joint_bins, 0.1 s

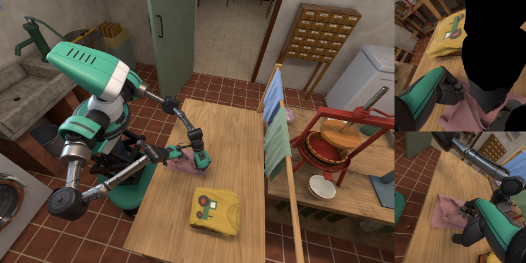R joints 103 68 -80 121 105 -62 -18, 460 -141 915, 0 -1 -100, 36 93 0, 50, tips 15 14 124, 21 79 125, 4 79 125, -12 80 121, -28 82 109. L joints 82 1 -60 66 52 -79 9, 600 -107 834, -12 12 -99, -70 70 17, 0, tips 13 -36 126, 19 -51 126, 3 -48 126, -13 -47 122, -28 -49 109. Torso joints 156. Base. Camera 666 -599 1732, -11 64 -76, 97 22 5

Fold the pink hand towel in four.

125 122 128 125 131 127 118 132 128 128 128 128 128 128 128 128 128 128 128 128 128 128 128 128 128 128 128 128 128 128 0 128 128 128 128 128 128 128 128 128 128 128 128 128 128 128 128 128 128 128
